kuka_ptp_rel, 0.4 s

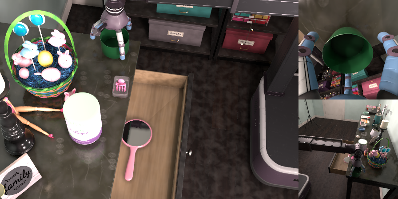R joints 85 236 236 0 -89 65, 126 -915 180, 0 -3 -100, -87 -50 1, 141, tips 0 -79 147, 68 39 146, -68 39 146. Torso joints 573. Camera 1041 -712 1286, -53 -4 -85, -14 99 4

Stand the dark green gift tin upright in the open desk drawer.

PTP_REL {A1 -0.07, A2 0.5, A3 0.5, A4 -0.39, A5 -0.32, A6 0.15}
GRIP(140.2)
SET_torso({t1 1.0})
